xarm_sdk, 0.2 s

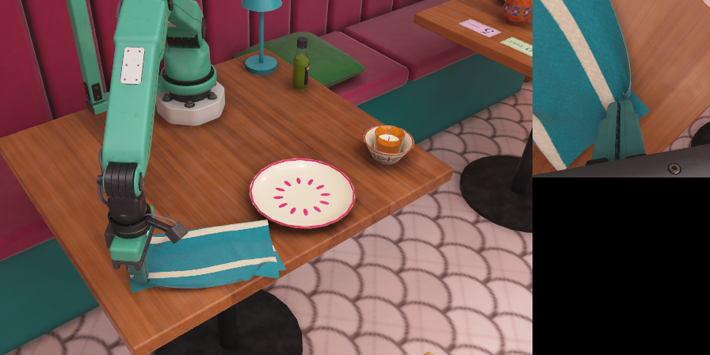R 443 -370 768, 0 0 -100, 75 -67 0, 1. Camera 1139 -616 1578, -62 46 -64, 60 80 1
arm.set_servo_cartesian([443.1, -369.6, 768.0, -179.9, 0.0, 48.2])
arm.set_gripper_position(11)

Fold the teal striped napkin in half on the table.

arm.set_servo_cartesian([424.7, -358.6, 768.0, -180.0, 0.0, 52.9])
arm.set_gripper_position(0)
